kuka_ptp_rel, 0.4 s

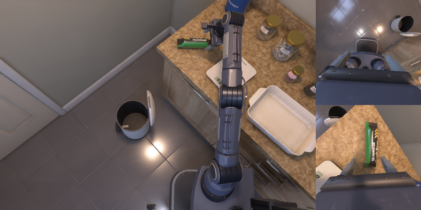R joints 79 31 -22 30 29 87 -100, 144 -822 1016, 26 -23 -94, 13 -95 27, 78. L joints -49 29 -4 51 -13 114 42, 378 -5 1183, 0 0 -100, 0 -100 0, 110. Torso joints 406. Camera 375 -140 1968, 0 -32 -95, -100 -5 2

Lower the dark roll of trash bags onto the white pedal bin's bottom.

R: PTP_REL {A1 11.79, A2 6.33, A3 5.19, A4 -10.25, A5 10.18, A6 5.74, A7 2.16}
L: PTP_REL {A1 0.09, A2 -0.05, A3 -0.01, A4 0.06, A5 0.02, A6 -0.04, A7 -0.08}
